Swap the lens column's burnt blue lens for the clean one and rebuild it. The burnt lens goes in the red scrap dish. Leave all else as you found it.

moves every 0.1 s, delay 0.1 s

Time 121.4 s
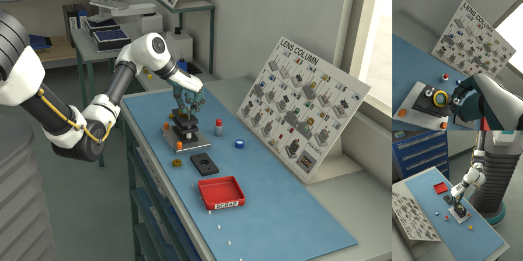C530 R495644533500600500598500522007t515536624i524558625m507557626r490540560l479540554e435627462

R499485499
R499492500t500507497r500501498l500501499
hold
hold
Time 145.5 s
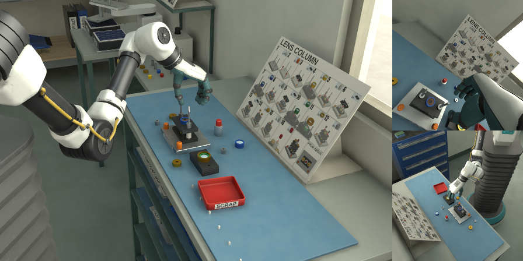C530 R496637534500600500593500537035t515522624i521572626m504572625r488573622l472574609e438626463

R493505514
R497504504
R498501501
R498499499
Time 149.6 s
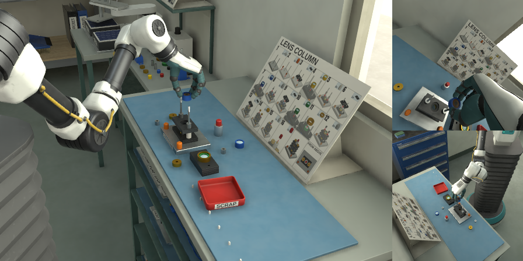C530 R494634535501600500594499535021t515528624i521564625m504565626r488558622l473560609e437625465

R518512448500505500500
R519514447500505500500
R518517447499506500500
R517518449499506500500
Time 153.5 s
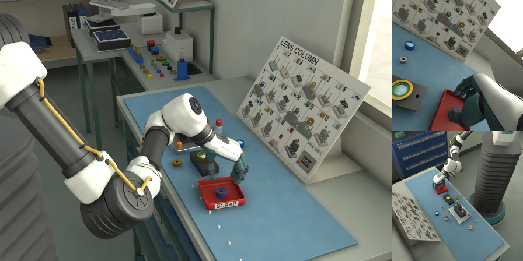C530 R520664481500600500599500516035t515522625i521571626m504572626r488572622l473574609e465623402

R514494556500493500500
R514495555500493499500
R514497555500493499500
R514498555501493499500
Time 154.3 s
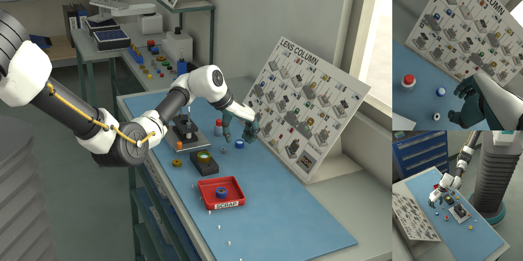C530 R531662524500600500594501534035t515522625i521571626m504572626r488572622l473574609e459622452

R503506515501498499500
R501504504
R500500500
hold
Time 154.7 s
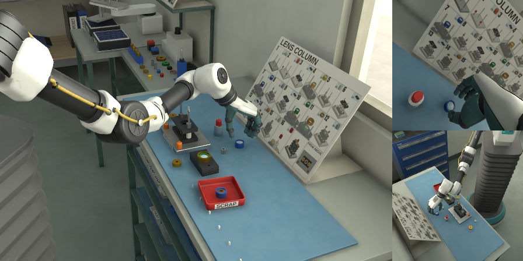C530 R534665533500600500593500538035t515522625i521571626m504572626r488572622l473574609e459617462

hold
hold
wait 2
R498498497
hold
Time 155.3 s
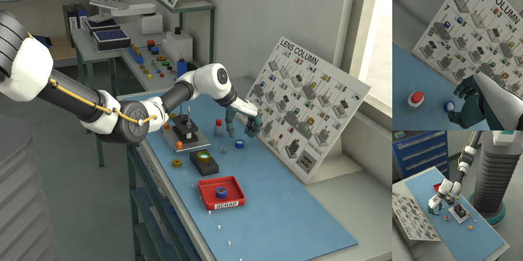C530 R534665533500600500593500538035t515522625i521571626m504572626r488572622l473574609e459617462

hold
hold
R499502499
R498506499
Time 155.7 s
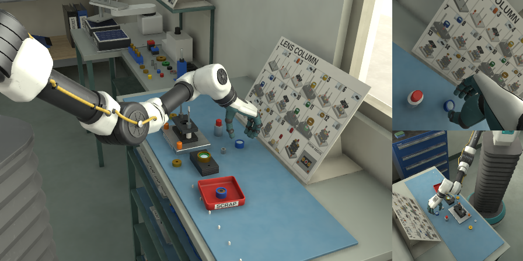C530 R534665533500600500593500538035t515522625i521571626m504572626r488572622l473574609e459617461

R498510499
R498512499t500506500i500493500m500494500r500495500l500496500
R499509500
R499506499t500506500i500493500m500494500r500495500l500496500
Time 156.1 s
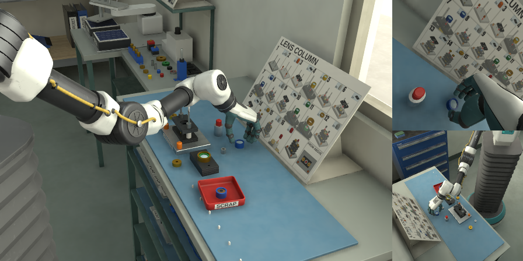C530 R534670532500600500593500538030t515524625i521568626m504569626r488570622l473572609e458617461

R499502499t500505499i500493499m500493499r500494500l500495500
Rt500500499i500495500l500495500
Rt500501499i500498499m500499499r500493500l500493500
Rt500506499i500497499m500499499r500494500l500492500
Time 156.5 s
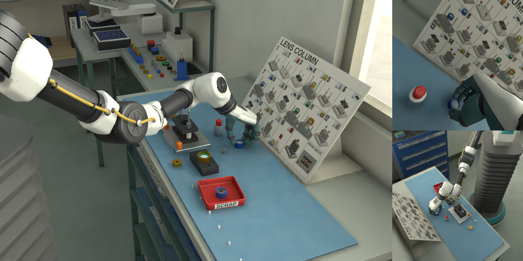C530 R534671533500600500593500538022t515526624i521563626m504563626r488563622l472567610e458617462

Rt501512498i499496498
Rt501514497i499494498m500498499
Rm500497499
R499497499t501511497i500493498
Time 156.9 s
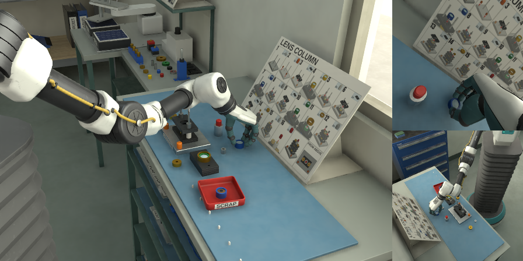C530 R533671532500600500593500538020t515528624i521563625m504564625r488558622l472559610e458617462

R499492499
R498483500
R497472500t500504499i500496499
R494463500t500500501i500499500r500498500l500499500
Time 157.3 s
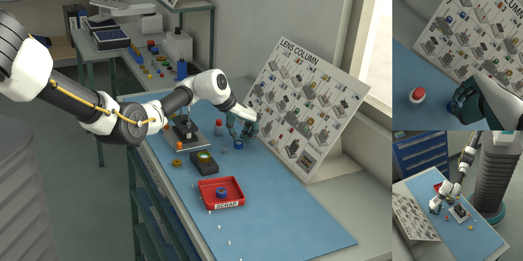C530 R533667533500600500593500538007t516537622i521557624m504562624r488558622l472559610e458617461

R490456501t500500501i500499500m500499500
R482453503t499499502i500499501m500497501r500494500l500494500
R474454505t499500502m500497501r500494500
R466459507t499501501i500499501m500496500
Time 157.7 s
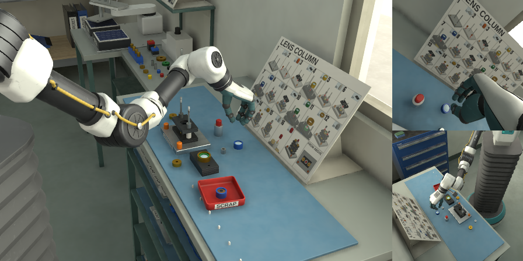C530 R529651533501600500593499538007t515536624i521557625m504560625r488554622l472556610e458618460

R459463508t500504500i500497500m500495500
R453470509t500506500i500496500m500495500
R447476510i500496500m500495500
R447484510t500505500i500496500m500496500
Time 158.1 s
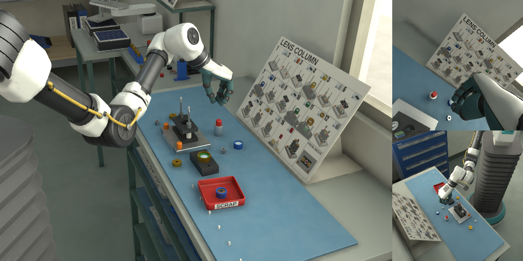C530 R512638537501600500593499538000t515540624i521554625m504554625r488551622l472553610e451620464

R451490509t501504498i500498499m500498499
R460498507t501509497i499495498m500498499
R472505505t501512496i499493498m500497499
R484515503
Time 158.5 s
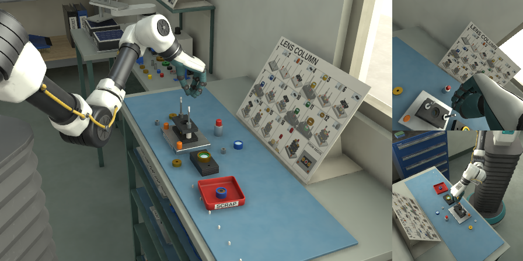C530 R495635540501600500593499538000t515543624i521552625m504551625r488551622l472553610e438623468

R493526501
R497534500t502510496
R499535499t502509497
R499528499
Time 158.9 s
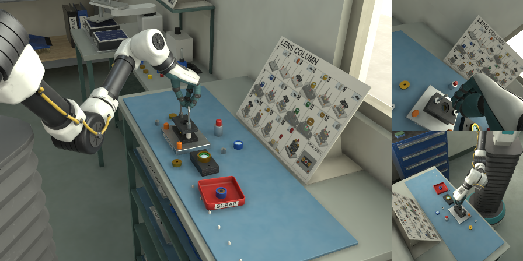C530 R492645541500600500593500538000t514544624i521552626m504550625r488551622l472553610e434625466

R498520499
R498510499
hold
R499500499
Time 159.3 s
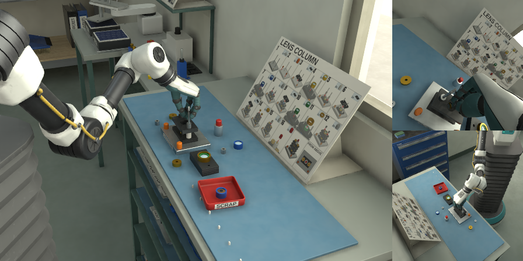C530 R492654541500600500593500538000t514543624i521552626m504550625r488551622l472553610e433627463

hold
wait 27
R499490499
R499482499t501504498i500498499m500502500r500504500l499503500
R499471500t501491500i500509500m500511500r499511500l500509500
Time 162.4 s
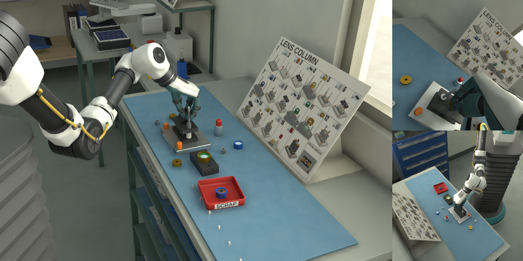C530 R492654541500600500593500538000t514543624i521552626m504550625r488551622l472553610e433627463

R499465499t501480501i500517501m499520502r500519500l500515500
R501464499t500479501i500518500m500515500r500514500l499516500
R506469498m500512500r500511500l500512500
R521478495m501505499l501507500
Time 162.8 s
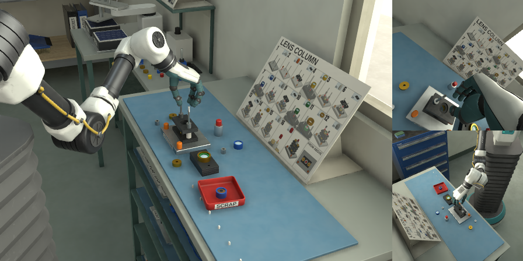C530 R493642541500600500593500538024t515528625i521567626m503567626r487567622l472567610e434625467

R536488490
R550498486
R554506485
R553515486
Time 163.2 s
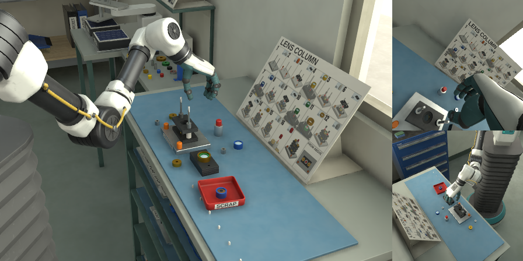C530 R505637538500600500593500538035t515521625i521572626m504572625r487572622l473574610e445622466

R548522487
R539529490
R531535492
R521540494
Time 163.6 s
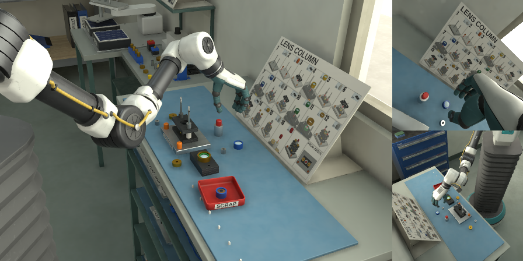C530 R525645533500600500593500538035t515521625i521572626m504572625r487572622l473574610e457618460

R514540495
R506534497
R501524498
R498512499
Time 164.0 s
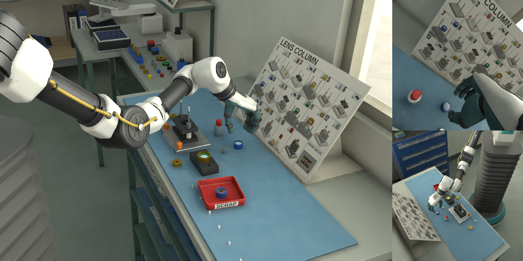C530 R533661531500600500593500538035t515521625i521572626m504572625r487572622l473574610e459618459

hold
hold
hold
R498503500
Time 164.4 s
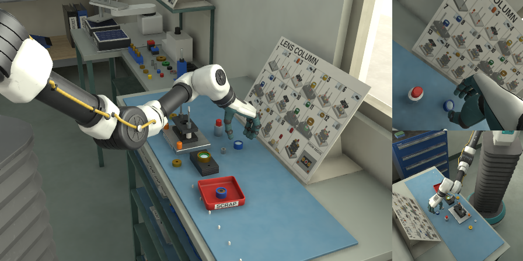C530 R533665531500600500593500538035t515521625i521572626m504572625r487572622l473574610e458619459

R498507501
R498511501
R498512500t500507499i500493499m500495500r500494500l500497500
R498511499
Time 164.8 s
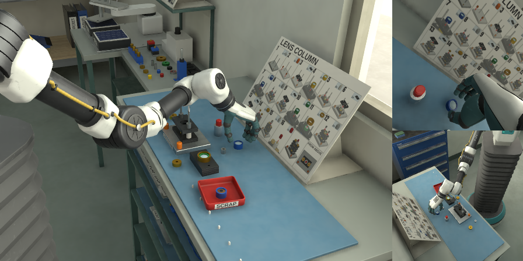C530 R532668531500600500593500538035t515521625i521571626m504572625r487572622l473574610e458619460

R499507499t500506500i500494500m500495500r500494500l500497500
R499502499t500504500i500496500m500495500r500494500l500495500
R499500499t500498500i500496500m500495500r500494500
Rt501501500i500499500m500500499l500492499
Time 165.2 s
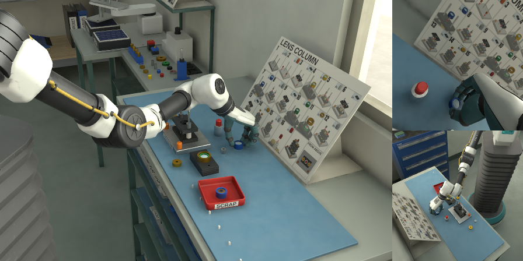C530 R532671531500600500593500538023t515527625i521564626m504566625r487564622l473569610e457619460

Rt501507498i500498499m500500499
Rt501513497i500497499
Ri500496499m500498500l500499500
Rt500509498
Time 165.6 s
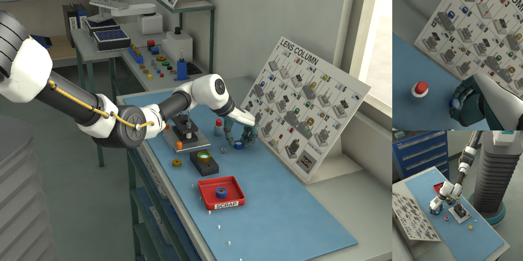C530 R532672531500600500593500538021t515529624i521564625m504567625r487560622l472562609e457619460

R499496499t500505499
R499492499
R498483499
R497471500t500506499
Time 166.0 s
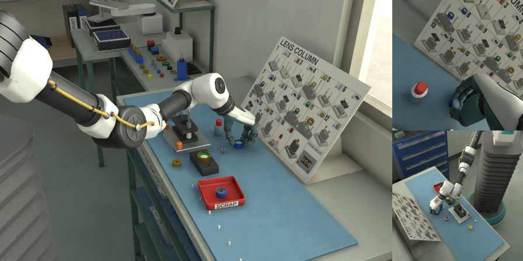C530 R532671531500600500593500538022t515529624i521564625m504566625r487560622l472562609e457619460

R494462500
R490456502
R483455503t500509498i499495499m500496499r500498500l500498500
R477457506t501510498i499494499
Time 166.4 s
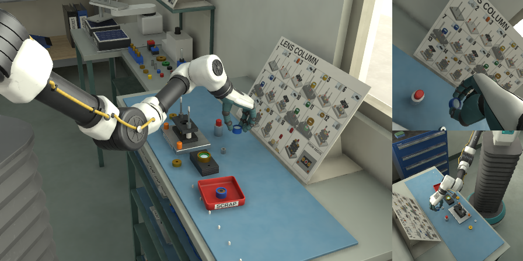C530 R530656532501600500593499537022t515528624i521564625m504566625r487560622l472562609e458619458

R469461507t501511497i500493498
R462464509i500493498m500496498
R453469511
R448475512
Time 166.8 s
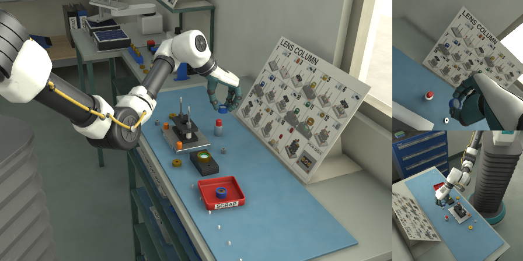C530 R517641535501600500593499538021t515529624i521563626m504566625r487559622l472560609e454620461

R447482512
R451489512
R460498509
R472506506
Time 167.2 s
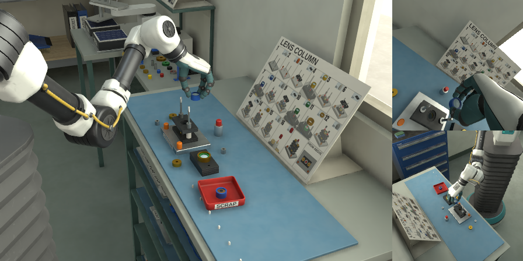C530 R498635540501600500593499538021t515529624i521563626m504566625r487559622l472560609e441622467

R484515503
R493525501
R498533500
R499535499
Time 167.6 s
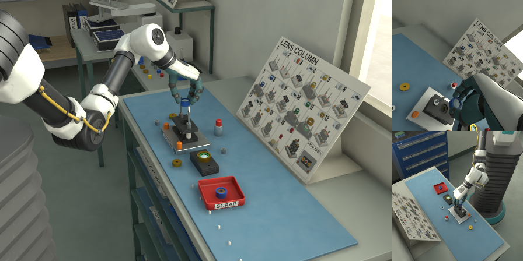C530 R492643542500600500593500538021t515529624i521563626m504566625r487559622l472560609e434624467

R499529499
R498520499
R498510500
hold
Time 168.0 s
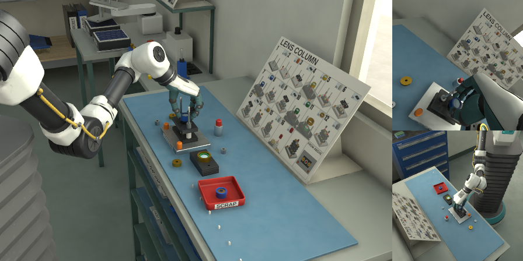C530 R492654542500600500593500538021t515529624i521563626m504566625r487559622l472560609e433627464

hold
R499498499
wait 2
R499499499
R499500499t500511497m501496499
R499501499
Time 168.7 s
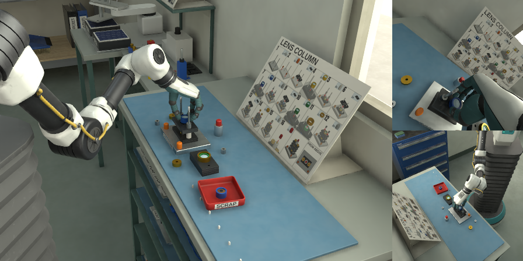C530 R492655542500600500593500538021t515529624i521563626m504566625r487559622l472560609e432627463

R499501499
R499502499
R499502499500501500500
hold
